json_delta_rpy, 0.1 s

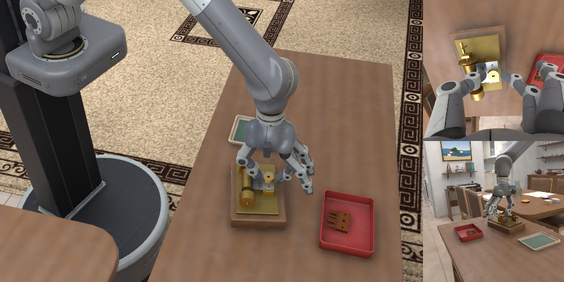R 711 5 92, 6 3 -100, 94 34 7, 30, tips 0 -27 175, 30 96 175, 0 26 178, -30 96 175. Camera 977 -684 898, -38 61 -69, 85 53 0

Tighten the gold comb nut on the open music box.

{"arm": {"position": {"x": -0.2, "y": -0.6, "z": -0.9}, "rotation": {"roll": 0.0, "pitch": -0.1, "yaw": 7.6}, "grip": 0.20}}
